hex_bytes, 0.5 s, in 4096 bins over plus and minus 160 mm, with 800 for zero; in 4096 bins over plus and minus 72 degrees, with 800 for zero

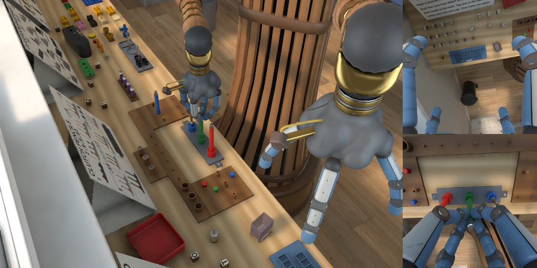R -20 883 946, 0 100 0, 31 0 95, 10, tips 0 -14 179, 15 0 178, 0 16 179, -14 0 179. L 203 540 405, 0 100 0, -89 0 45, 195, tips 0 110 179, 110 0 179, 0 -110 179, -110 0 179. Camera 1020, -1 72 70, 100 2 0

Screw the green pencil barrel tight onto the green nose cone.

80280080D8007FCE04FFF8008227E47C67FE7DE8037D17D583D8007D57FD7FC7FF800800800000800800800800800800800800800800800800
